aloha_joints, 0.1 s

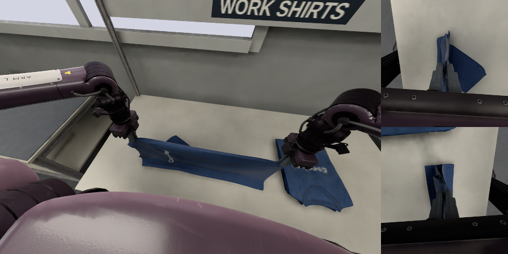R joints 121 68 -127 121 -81 9 49, 372 -308 234, -9 0 -100, -100 -1 9, 4. L joints 127 70 -132 123 -80 9 49, 365 317 235, -8 0 -100, 100 1 -8, 6. Torso joints 820. Base. Head 11 54. Camera 127 14 722, 57 11 -81, 19 -98 0
[2.209, 1.220, -2.312, 2.141, -1.399, 0.162, 0.852, 0.06, 2.120, 1.185, -2.222, 2.117, -1.408, 0.163, 0.859, 0.03, 0.820, 0.000, 0.000, 0.000, 0.191, 0.942]

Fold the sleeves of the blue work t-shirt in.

[2.169, 1.185, -2.314, 2.098, -1.360, 0.154, 0.843, 0.06, 2.083, 1.151, -2.225, 2.070, -1.373, 0.153, 0.846, 0.01, 0.820, 0.000, 0.000, 0.000, 0.191, 0.942]
